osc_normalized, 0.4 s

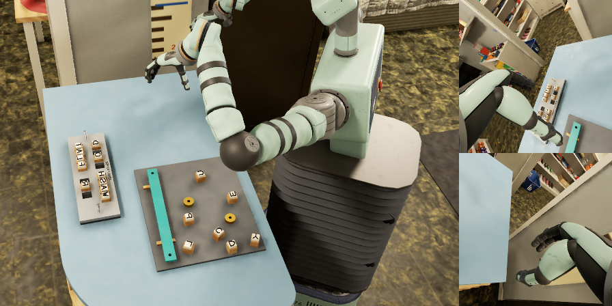R 542 -171 163, 0 1 -100, 100 0 0, 47, tips 12 10 104, 17 70 105, 4 69 105. L 484 284 336, 0 0 -100, -100 0 0, 81, tips 13 10 103, 18 -89 104, 3 -90 105. Base. Camera 41 1379 1308, 16 -67 -72, -95 -31 8

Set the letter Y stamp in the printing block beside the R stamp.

[0.000, 0.000, 0.000, 0.000, 0.000, 0.000, -0.16, 0.000, 0.000, 0.000, 0.000, 0.000, 0.000, 0.000, 0.000, 0.000, -0.018, -0.005, -0.074, 0.014, 0.047, -0.094, -1.00, 0.000, 0.000, 0.000, 0.000, 0.000, 0.000, 0.000, 0.000, 0.000, 0.000, 0.000, 0.000]
